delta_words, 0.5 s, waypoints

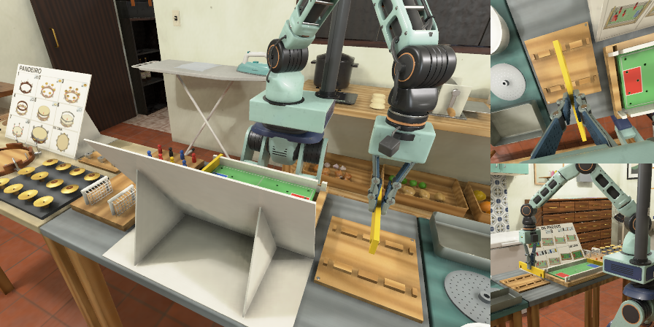R 292 363 458, 1 100 -1, -91 1 42, 9. Base. Camera 1296, 1 50 86, 100 -1 0

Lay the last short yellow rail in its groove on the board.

R left 62 down 2 away 63 tipaway 1 close 9 B500500500
